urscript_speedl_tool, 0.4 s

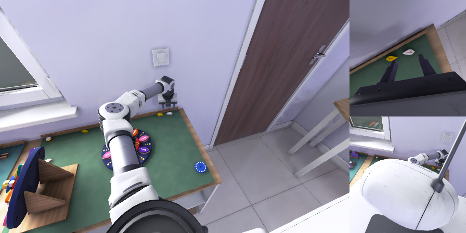R -41 600 681, 0 97 24, 100 -1 5, 56. Base. Camera 1436, 0 71 71, 100 0 0

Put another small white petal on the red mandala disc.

speedl(in_tool([0.014, 0.009, 0.054, 0.00, 0.01, 0.03]), a=5)
rq_move(126)
set_base([0.000, 0.000, 0.000])
